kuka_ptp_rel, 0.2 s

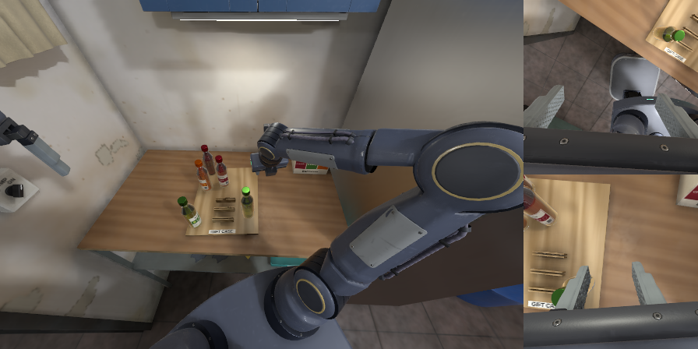R joints -11 2 2 117 -41 49 46, 431 -230 244, 42 -10 -90, -23 -97 0, 50. L joints -22 11 -9 57 -20 115 5, 403 268 474, 0 0 -100, 0 -100 0, 110. Torso joints 595. Base. Head -25 48. Camera 43 -33 707, 60 -28 -74, -42 -91 0

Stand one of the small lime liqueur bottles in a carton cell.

R: PTP_REL {A1 -3.95, A2 0.92, A3 3.52, A4 1.69, A5 -1.43, A6 1.77, A7 6.37}
R: GRIP(52.8)
